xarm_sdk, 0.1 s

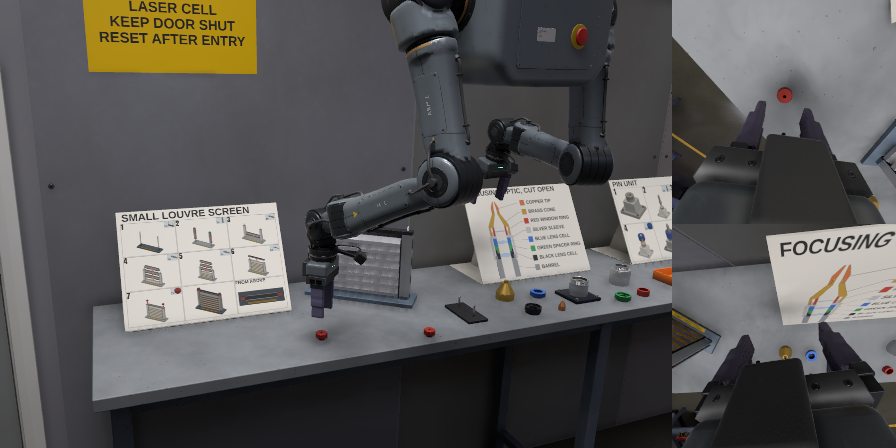R 361 -320 268, 25 -4 -97, -8 -100 2, 94. L 257 307 82, 0 0 -100, 63 -78 0, 50. Base. Camera -867 986 643, 82 -52 -26, -53 -85 2
right.set_servo_cartesian([361.3, -319.9, 267.6, 178.6, -14.6, -4.4])
right.set_gripper_position(850)
left.set_servo_cartesian([257.1, 307.0, 82.3, -180.0, 0.0, 39.2])
left.set_gripper_position(456)
base.move(0.0, 0.0, 0.0)

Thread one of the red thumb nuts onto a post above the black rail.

right.set_servo_cartesian([361.4, -319.9, 267.6, 178.7, -14.6, -4.4])
left.set_servo_cartesian([257.1, 307.0, 72.3, -180.0, 0.0, 44.2])
base.move(0.1, 0.0, 0.0)
